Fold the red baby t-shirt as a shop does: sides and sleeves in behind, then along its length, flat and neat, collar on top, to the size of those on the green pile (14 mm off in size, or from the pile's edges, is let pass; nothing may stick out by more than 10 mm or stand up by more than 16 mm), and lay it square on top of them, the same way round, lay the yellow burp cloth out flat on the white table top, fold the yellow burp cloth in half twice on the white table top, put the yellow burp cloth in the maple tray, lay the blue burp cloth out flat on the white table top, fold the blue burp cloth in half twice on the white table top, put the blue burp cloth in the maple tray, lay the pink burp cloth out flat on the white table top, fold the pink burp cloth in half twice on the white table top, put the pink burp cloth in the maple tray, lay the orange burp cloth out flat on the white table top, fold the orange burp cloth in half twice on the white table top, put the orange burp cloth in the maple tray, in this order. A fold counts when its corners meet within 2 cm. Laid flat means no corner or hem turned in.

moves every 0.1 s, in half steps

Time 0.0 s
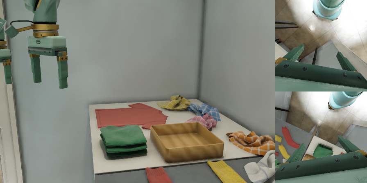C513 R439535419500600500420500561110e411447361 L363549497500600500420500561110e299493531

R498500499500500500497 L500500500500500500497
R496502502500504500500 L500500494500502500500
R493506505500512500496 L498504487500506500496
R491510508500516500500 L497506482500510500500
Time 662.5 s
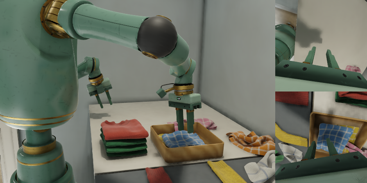C513 R542582450508599489445514582035e511501395 L462589547529594517593468520036e383564559

R501506498500526500500
R501506498500524500500
R501506498500522500500
R501506498499522502500
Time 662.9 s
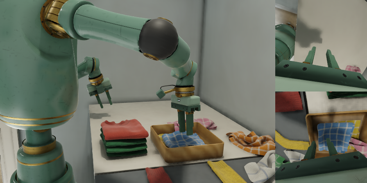C513 R542584450506599487464514592035e511502396 L462589547529594517593468520036e383564559

R503506500499520502505
R503506500498518499500
R501504498498516499500
R500502500500510500497
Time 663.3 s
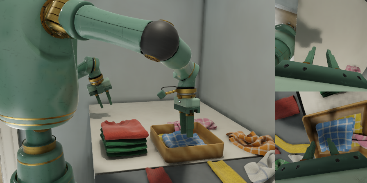C513 R543585450503599485478516596040e512503397 L462589547529594517593468520036e383564559

hold
hold
hold
hold
R500502494496500499500
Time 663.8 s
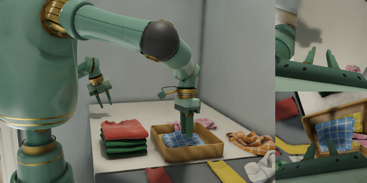C513 R543585450503599485480516597037e512504398 L462589547529594517593468520036e383564559

R501504493491498498500
R501508493490498497500
R501514493490500497495
R500520494491500498500
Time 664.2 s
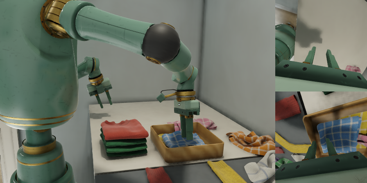C513 R543588448505597477480523595032e513505400 L462589547529594517593468520036e383564559

R497524497
R498530499497500500500
R501532498
R500532500
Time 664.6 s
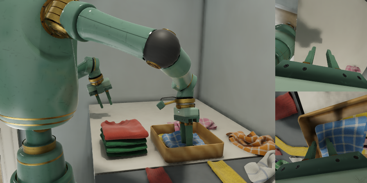C513 R543595448505597475479525595032e514508402 L462589547529594517593468520036e383564559

R499528502
R499516502
hold
hold
hold
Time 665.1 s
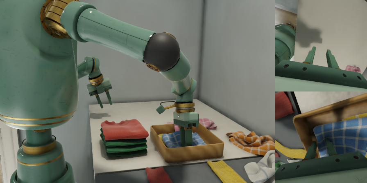C513 R543598448505597475479525595032e514510403 L462589547529594517593468520036e383564559

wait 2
R500504500
R500506500
R500508500
R500508500
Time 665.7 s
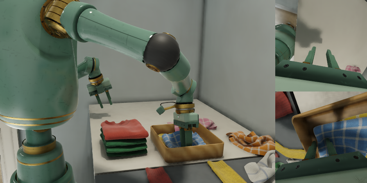C513 R543599448505597476479525595032e514511404 L462589547529594517593468520036e383564559

R500508497
R500508497500500500495
R500506500
R499506502500500500491
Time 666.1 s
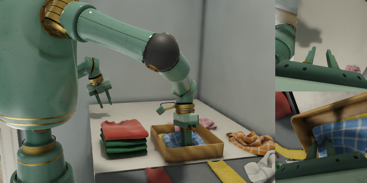C513 R543599449505597476479524595027e514511404 L462589547529594517593468520036e383564559

R499504502
R499500502501500498496
R497500503507500501500
R499498504515500504495
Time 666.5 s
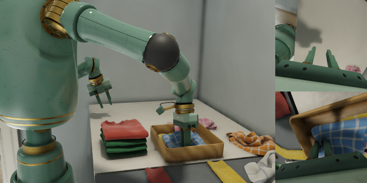C513 R543599449505598479480522595017e514510403 L462589547529594517593468520036e383564559

R499496504520500504500
R500494503521500502494
R499496504517500504494
R499496507513500503500
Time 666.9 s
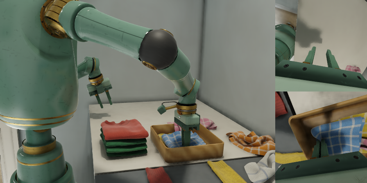C513 R542598450502600493479507598003e511508398 L462589546529594517593468520036e383564559

hold
R499498502
R497498500
R497496500
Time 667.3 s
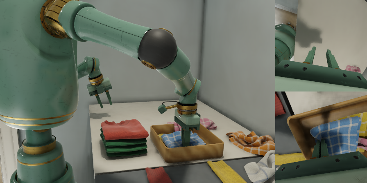C513 R542598451501600496479504598003e511508398 L462589547529594517593468520036e383564559

R500494500
R500494500
hold
R499498502
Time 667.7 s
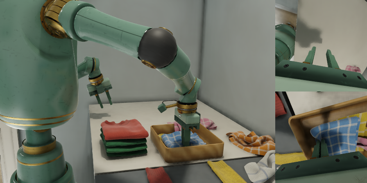C513 R542597451501600496479504598003e511507397 L462589547529594517593468520036e383564559

hold
hold
R500492500
R499486502
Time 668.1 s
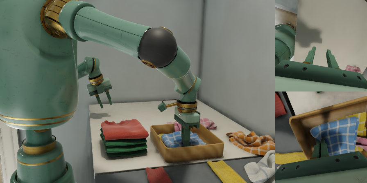C513 R542596451501600496479504598003e511507397 L462589547529594517593468520036e383564559

R500482503
R500482503
R500482503
R499482502499500502500
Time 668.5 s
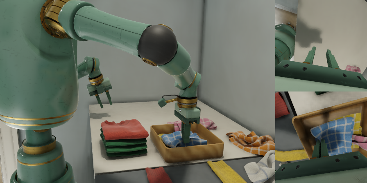C513 R542593452501600496479504598003e511506397 L462589547529594517593468520036e383564559

R499482502
R500484500
hold
hold
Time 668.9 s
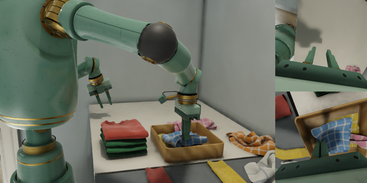C513 R542590452501600496479504598003e511505396 L462589547529594517593468520036e383564559

hold
hold
R498506499
R498514499498500499500
R500520497
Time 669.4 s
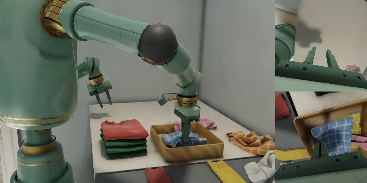C513 R542591452501600495479505598003e511505397 L462589547529594517593468520036e383564559

R502520494496500499500
R501516493494500498500
R501512493494500498514
R502508491494500498500
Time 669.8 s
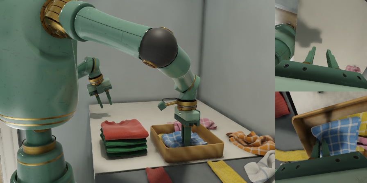C513 R543595451502600492479509597008e512507398 L462589547529594517593468520036e383564559

R502504488493500499519
R500502487493500499500
R502502488491500498508
R502500488
